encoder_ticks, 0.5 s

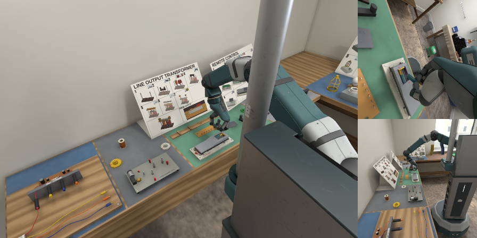R joints -86 60 66 84 143, 87 537 87, -36 4 -93, 43 -88 -20, 0, tips 18 35 106, 19 56 108, 7 45 64. Torso joints 646. Base. Camera -380 -128 785, 30 73 -61, 90 -43 -6
1067,2732,2795,3005,3670,0,18,35,106,19,56,108,7,45,64,646,0,0,2048

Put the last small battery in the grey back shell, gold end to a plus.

1052,2783,2738,3081,3881,0,18,38,105,19,52,106,7,45,64,646,0,0,2048
